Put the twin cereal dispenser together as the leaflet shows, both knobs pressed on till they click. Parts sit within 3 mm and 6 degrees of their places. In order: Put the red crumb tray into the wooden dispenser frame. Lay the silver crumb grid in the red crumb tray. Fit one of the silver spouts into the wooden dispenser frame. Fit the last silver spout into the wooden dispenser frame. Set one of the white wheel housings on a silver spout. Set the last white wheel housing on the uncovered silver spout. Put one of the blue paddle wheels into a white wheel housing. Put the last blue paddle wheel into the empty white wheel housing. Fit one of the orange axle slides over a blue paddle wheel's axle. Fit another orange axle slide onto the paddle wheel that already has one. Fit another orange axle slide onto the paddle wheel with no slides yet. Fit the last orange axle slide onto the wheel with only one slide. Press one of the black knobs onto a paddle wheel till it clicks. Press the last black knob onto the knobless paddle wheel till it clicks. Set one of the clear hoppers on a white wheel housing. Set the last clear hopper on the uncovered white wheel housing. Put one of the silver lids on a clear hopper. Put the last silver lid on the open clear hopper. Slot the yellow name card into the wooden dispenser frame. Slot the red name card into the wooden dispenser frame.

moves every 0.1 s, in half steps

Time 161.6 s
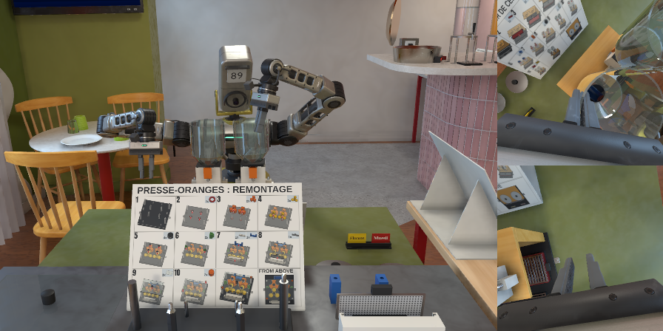C519 R404641632499596470400500503022e355607697 L504598623475595481454506589004e574575667

L503506495507500505500
L503506495507500505500
L505506496507500505500
L505506496
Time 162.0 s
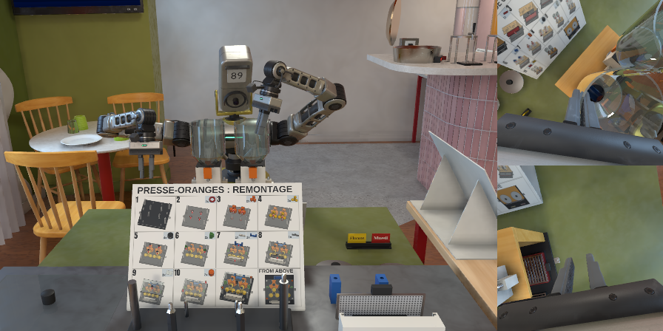C519 R404641632499596470400500503022e355607697 L505599622473595485454501589004e575576666

L505508496504500505500
L505506496
L502504499
hold
hold
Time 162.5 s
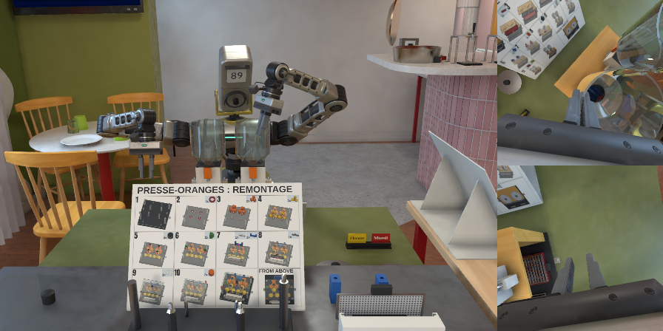C519 R404641633499596470400500503022e355607697 L505600621471595486454499589004e576578666

L499502498499500498518
L499494498
L500456500500500500500e482478507
L503420497e468466509
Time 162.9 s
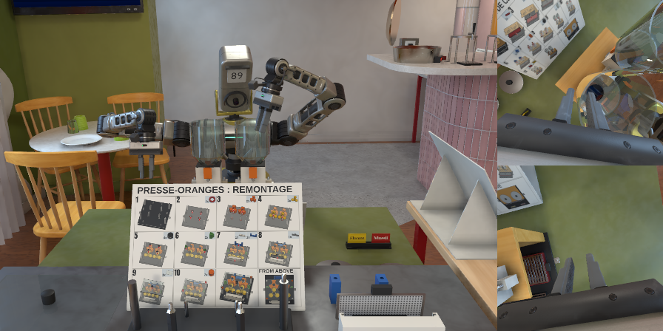C519 R404641632499596471400500503022e355607697 L506594621471595486454499589022e574576666

L525428474497490503500
L549464446497480505500
L568512429497476505500
L571548426497476505505
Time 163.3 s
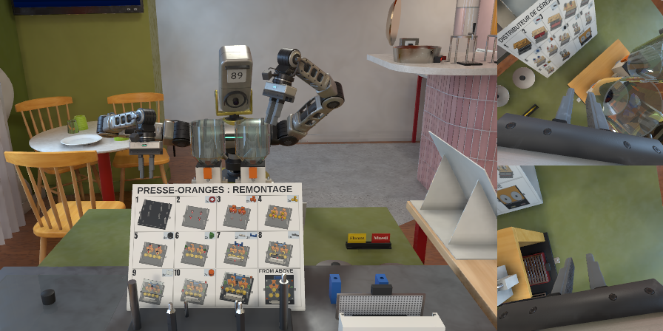C519 R404641633499596470400500503022e355607697 L516590610471594480443499582024e573575666

L571570426494478505500e544540499
L568578432494478505506e544540502
L561584436494476505500e540542500
L552592440494474505505e536544499
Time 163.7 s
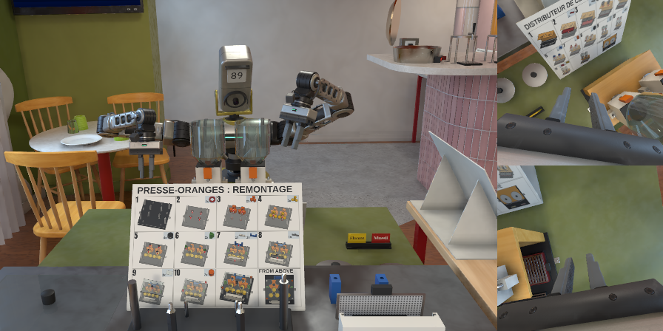C519 R404641632499596470400500503022e355607697 L530607595471591471429500571038e582584666

L543600445494474505500e531544497
L534602450494474502506e527542498
L530604451494472502500e520540496
L527606451493472504505e516538494
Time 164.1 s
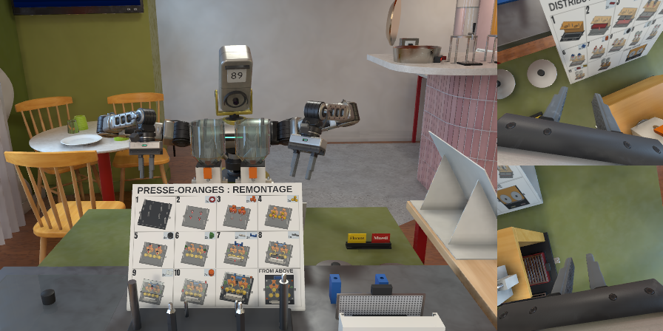C519 R404641633499596470400500503022e355607697 L537629584475589462417500556049e588593665

L530608451493472504500e513538494
L532606454493472504500e510536494
L534606450493472504500e503540485
L537602445493472504500e495538478
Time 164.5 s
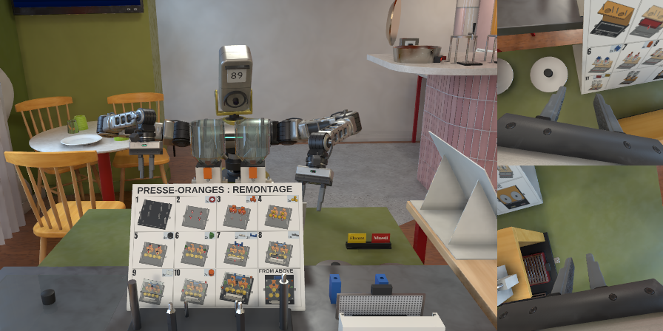C519 R404641633499596470400500503022e355607697 L544652574482587453407500537049e590601663

L545594436494470502500e484534472
L553582429493468501500e476534465
L559578427491468502500e473536465
L558578432491470502500
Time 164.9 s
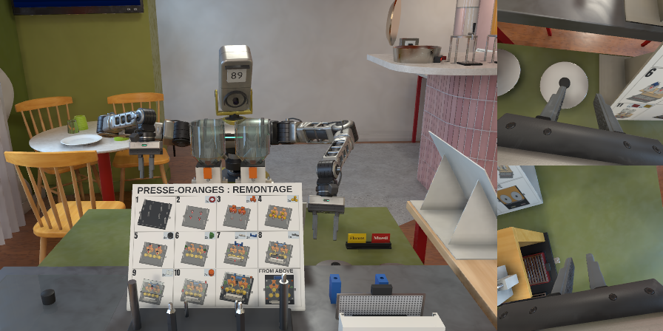C519 R404640632499596470400500503022e355607697 L555670559491584446401500516049e585609656

L550566445493474501500
L536550459494480500500
L520526478496488498500
hold
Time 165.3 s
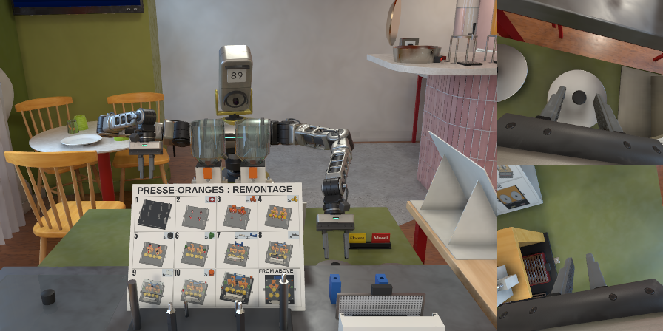C519 R404641632499596470400500503022e355607697 L561679552498582443400500504049e580615651

hold
hold
L497516500
L494534500
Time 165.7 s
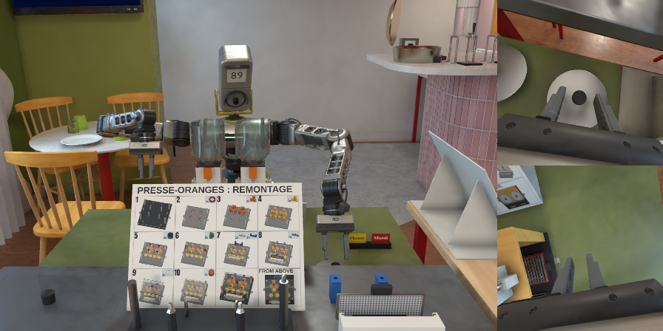C519 R404641633499596470400500503022e355607697 L561681552498582443400501503049e580616651

L494542500
L496536501
L498522501
hold
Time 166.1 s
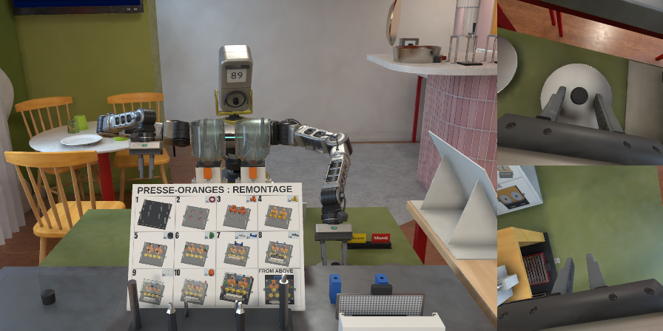C519 R404641632499596470400500503022e355607697 L560687552499582443400501503049e579619650

L500500500
L498500501500500503469
L500500500
L500500500500498500500
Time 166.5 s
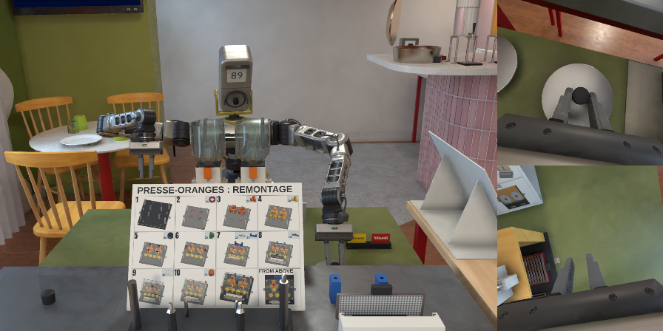C519 R404641633499596470400500503022e355607697 L560687552498582443400499503027e579620650

hold
hold
hold
L502482499
L502460499500502500500e504476505
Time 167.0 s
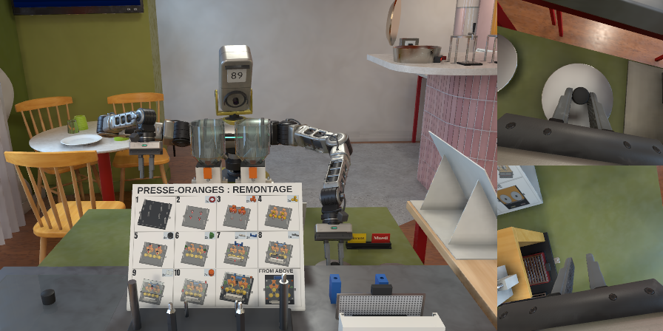C519 R404641632499596471400500503022e355607697 L560687552498582443400500503027e579619650

L498426501500508500500e511464509
L495400504500516500500e517460517
L497380503500520500500e515458518
L501374502500520500500e509460514
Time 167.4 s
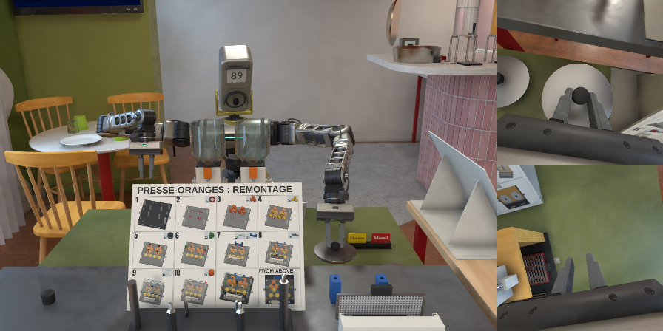C519 R404641632499596470400500503022e355607697 L560667553493582443401500512027e582611653

L498372501500522500500e501460510
L494372502500522500500e494462508
L479376510497524500500e491460502
L463382518497528500500e490458506
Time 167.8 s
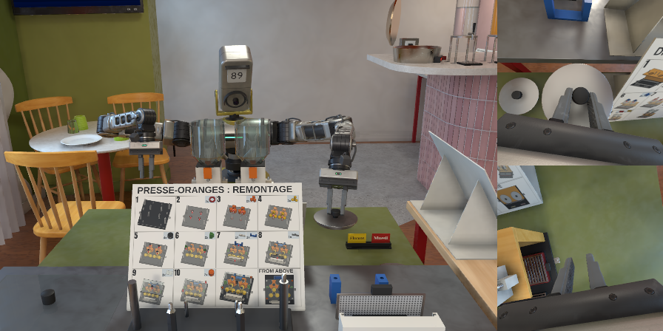C519 R404640632499596470400500503022e355607697 L558640554484582445404500529027e581603655

L441398532496534501500
L420414542496536501500
L406430550494538502500
L399438557495538504500
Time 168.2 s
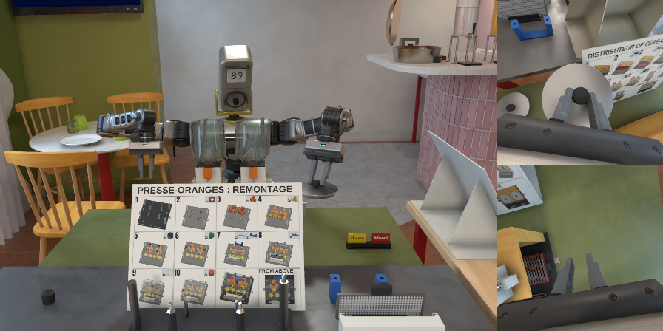C519 R404641632499596471400500503022e355607697 L542621562469580448415501553027e581596657

L397442558495536504500e496478508
L394440558495536504500e488472505
L394440558497536503500
L397438555498534501500
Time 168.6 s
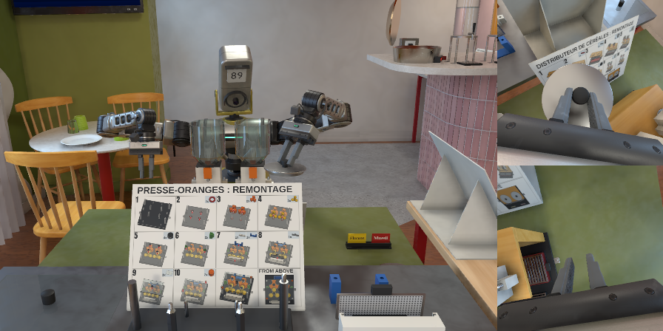C519 R404640632499596470400500503022e355607697 L520609575455578456432501573027e579591658

L399436554498532501500
L399436554498532501500e453468488
L402438554500532500500e447466490
L405436554500530500500e441466489
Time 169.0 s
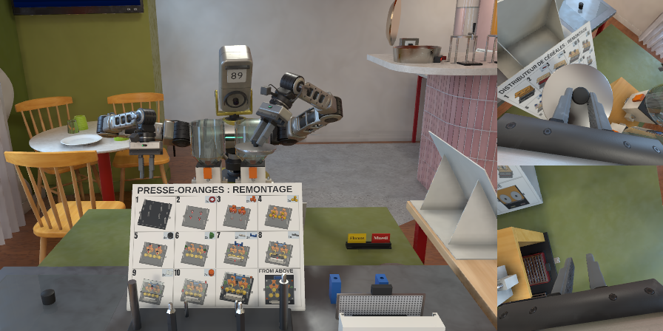C519 R404641632499596471400500503022e355607697 L499595586445577468451502587027e569585655

L407436563500530500500e442466494
L409438572500530500500e443466498
L414446581502530499500e447468503
L420454588503528497500
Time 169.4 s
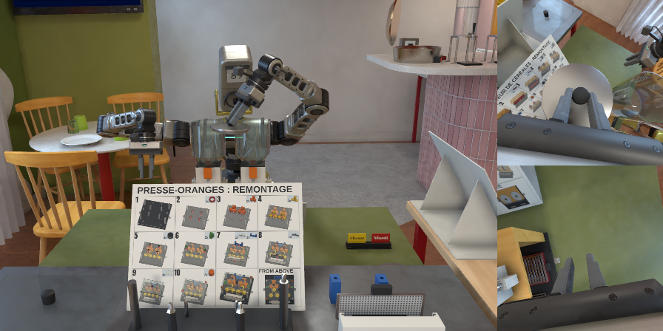C519 R404641632499596470400500503022e355607697 L480583601440578481471501596027e557578655

L429460599502528496500
L439466607502526496500
L444484610500526494500e482476515
L450504605500526494500e489482512
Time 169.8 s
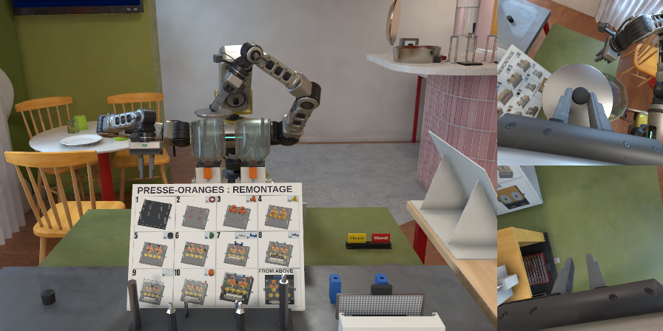C519 R404641632499596470400500503022e355607697 L466576624441580494491501600027e550572657

L461528580502522496500e498498501
L473542552503516497500
L488532523502508499500
L498512507
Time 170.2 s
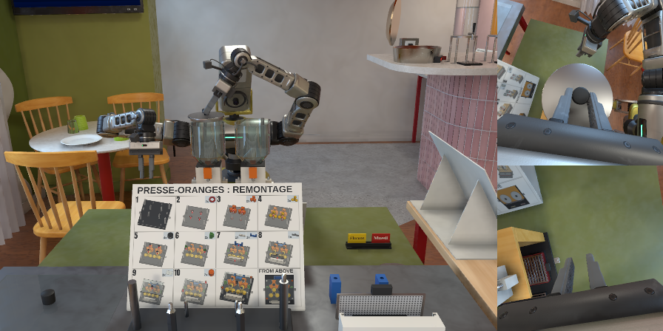C519 R404641632499596471400500503022e355607697 L460583636443582501503500600027e550573657

hold
hold
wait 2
L500500500
L500504500502500499500
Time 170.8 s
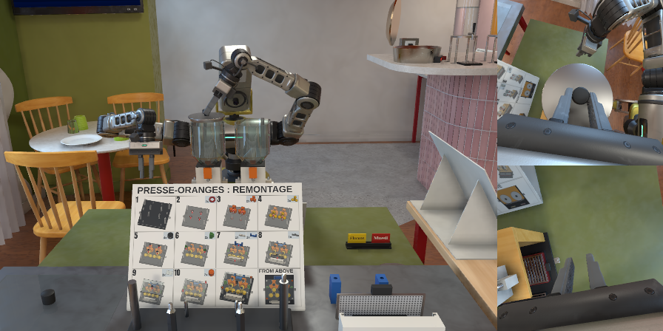C519 R404641632499596470400500503022e355607697 L460583636443582501503500600027e551573657

L500508500
L500512500
L500512500
L500512500
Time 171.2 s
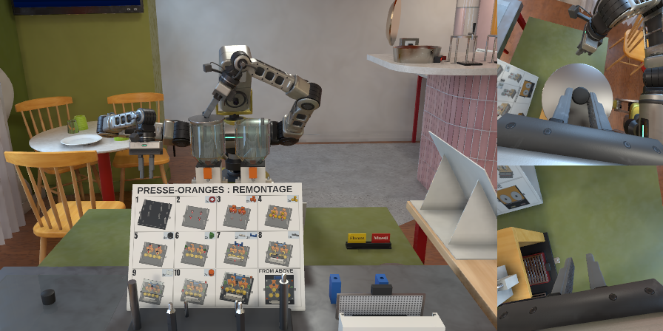C519 R404641632499596470400500503022e355607697 L460585636443582502503500600027e551574656

L500512500
L500512500
L500510500
L500510500
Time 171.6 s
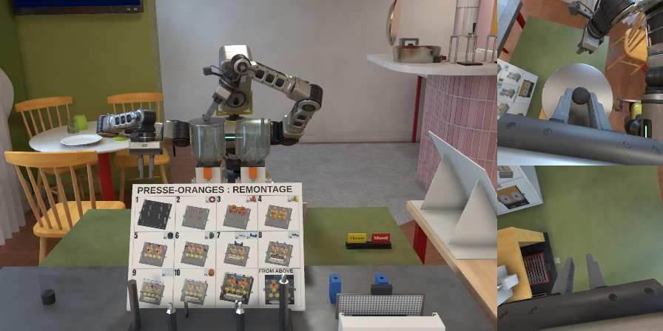C519 R404641632499596470400500503022e355607697 L460588636443582502503500600027e552575655

L500508500
hold
L500506500
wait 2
L500504500502500499515
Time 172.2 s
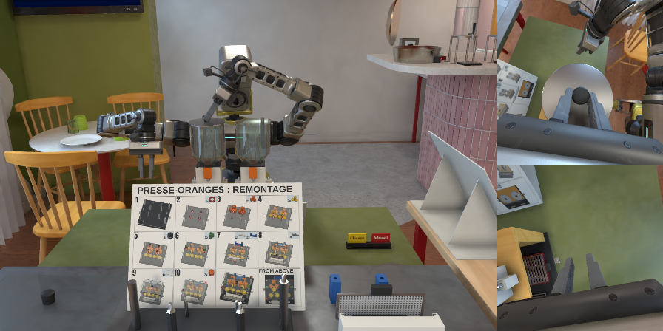C519 R404641633499596470400500503022e355607697 L460588636443582502503500600027e553576655

L500498500
L500474500
L507452496500498500500e487478516
L536448475500482500500
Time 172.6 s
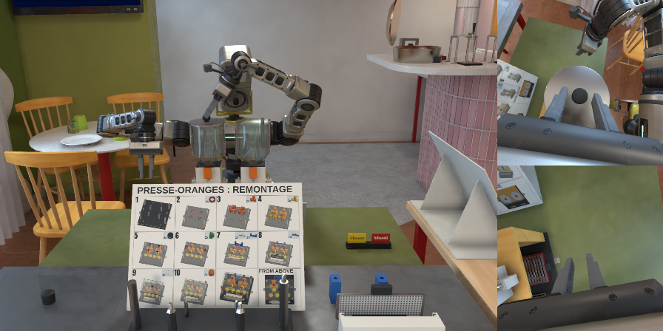C519 R404641632499596470400500503022e355607697 L460584636443582502502499600042e551573656

L571460448498464501500
L595488430500456503500
L604516425501458502500e572514517
L604532425500460500500e574520519
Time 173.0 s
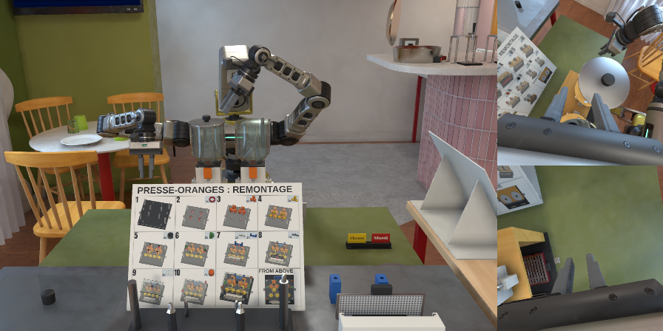C519 R404641632499596470400500503022e355607697 L478580623444581486474499597042e563574660

L605536427500458500500e568524518
L604540428501458502500e562528518
L601542428501460502505e555528516
L598552430500460500500e553530516
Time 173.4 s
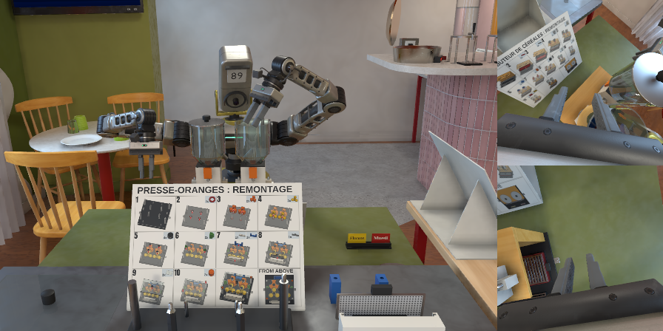C519 R404641632499596470400500503022e355607697 L500589607449581470447498585047e576579664

L595566433498460501500e551534517
L588578436498460501500
L579582438498460501500
L573586438497460500500
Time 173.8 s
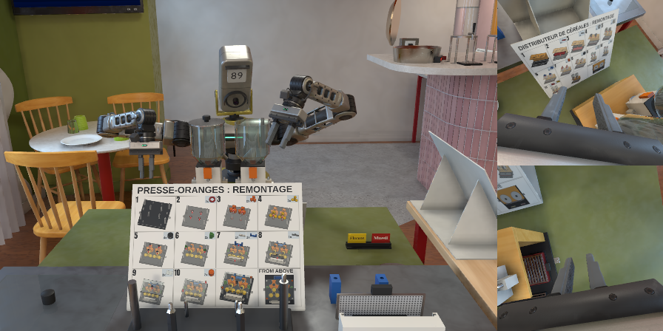C519 R404641633499596470400500503022e355607697 L519604593459580456424498565047e586587667

L572590439496462501500
L573592441497462503500e525532508
L574592442497462503504
L577592443496462501500
